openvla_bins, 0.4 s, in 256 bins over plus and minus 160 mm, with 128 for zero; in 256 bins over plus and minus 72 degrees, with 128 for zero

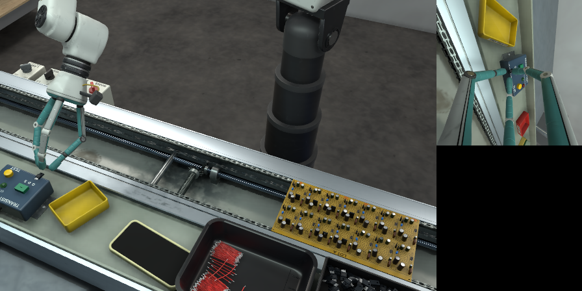R -374 40 912, -31 95 2, -79 -25 -56, 16, tips 0 -15 200, 12 7 199, -12 7 199. Base. Camera 730, 0 -71 -71

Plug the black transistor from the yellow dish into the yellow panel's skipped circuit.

132 131 132 129 108 129 24 128 128 128 128 128 128 128 128 128 128 128 128
